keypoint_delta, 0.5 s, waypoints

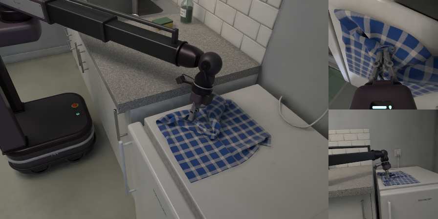R 112 601 639, -20 96 -20, 65 28 70, 2. Camera 1473, 2 66 75, 100 -3 0

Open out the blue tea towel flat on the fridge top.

R522489526460463450451470440
